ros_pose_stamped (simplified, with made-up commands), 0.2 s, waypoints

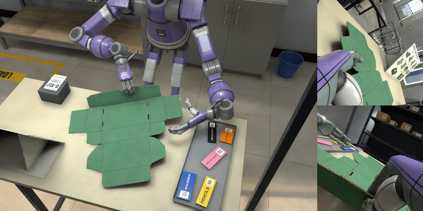R 465 -28 897, 26 32 -91, 87 34 36, 0, tips 15 39 124, 18 51 124, 5 51 124, -12 50 121. L 585 224 938, -24 -97 1, -91 23 35, 96, tips 15 36 106, 21 -129 107, 4 -130 108, -12 -131 105. Base. Camera 1414 398 1916, -64 -20 -74, -28 96 -2
right_pose: {position: {x: 0.4650, y: -0.0282, z: 0.8974}, orientation: {x: 0.534, y: 0.819, z: 0.207, w: 0.021}}
right_gripper: {position: 0.0000}
right_thumb: {thumb_x: 0.0152, thumb_y: 0.0388, thumb_z: 0.1236}
right_index: {index_x: 0.0182, index_y: 0.0510, index_z: 0.1241}
right_middle: {middle_x: 0.0051, middle_y: 0.0507, middle_z: 0.1244}
right_ring: {ring_x: -0.0122, ring_y: 0.0495, ring_z: 0.1213}
left_pose: {position: {x: 0.5853, y: 0.2239, z: 0.9385}, orientation: {x: 0.526, y: -0.468, z: 0.329, w: 0.630}}
left_gripper: {position: 0.0960}
left_thumb: {thumb_x: 0.0154, thumb_y: 0.0362, thumb_z: 0.1062}
left_index: {index_x: 0.0208, index_y: -0.1293, index_z: 0.1070}
left_middle: {middle_x: 0.0042, middle_y: -0.1305, middle_z: 0.1081}
left_ring: {ring_x: -0.0124, ring_y: -0.1311, ring_z: 0.1046}
base: {forward: 0.0000, left: 0.0000, turn_left: 0.000}

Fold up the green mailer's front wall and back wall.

right_pose: {position: {x: 0.4651, y: -0.0355, z: 0.9015}, orientation: {x: 0.535, y: 0.817, z: 0.214, w: 0.011}}
right_thumb: {thumb_x: 0.0182, thumb_y: 0.0690, thumb_z: 0.1085}
right_index: {index_x: 0.0199, index_y: 0.0341, index_z: 0.1159}
right_middle: {middle_x: 0.0052, middle_y: 0.0426, middle_z: 0.1204}
right_ring: {ring_x: -0.0116, ring_y: 0.0463, ring_z: 0.1200}
left_pose: {position: {x: 0.5866, y: 0.2237, z: 0.9432}, orientation: {x: 0.533, y: -0.397, z: 0.339, w: 0.666}}
left_thumb: {thumb_x: 0.0154, thumb_y: 0.0361, thumb_z: 0.1063}
left_index: {index_x: 0.0207, index_y: -0.1293, index_z: 0.1070}
left_middle: {middle_x: 0.0041, middle_y: -0.1302, middle_z: 0.1077}
left_ring: {ring_x: -0.0129, ring_y: -0.1311, ring_z: 0.1038}
